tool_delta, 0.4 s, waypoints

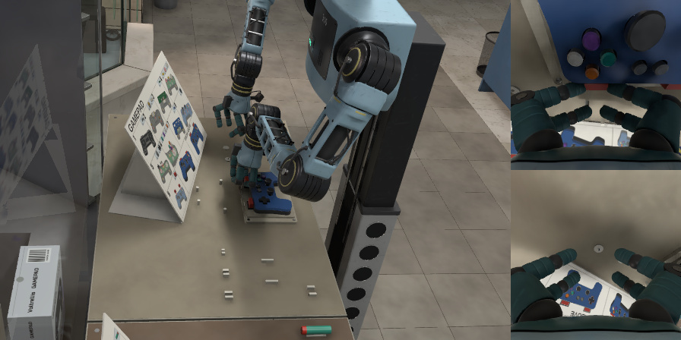R 48 1018 1595, -14 98 -11, 62 0 -79, 44, tips 19 -30 114, 19 30 114, -19 30 114, -19 -30 114. L 81 1052 1393, -21 98 -3, 14 0 -99, 21, tips 19 19 109, 19 -18 109, -19 -13 106, -19 13 106. Base. Camera 1069, 7 58 81, 99 -12 0

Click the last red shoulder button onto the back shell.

R500500500500500500500t500500499i500500500m500501500r500500500 L501500507500500501485t500495497i500507496m500500500r500499500 B500500500
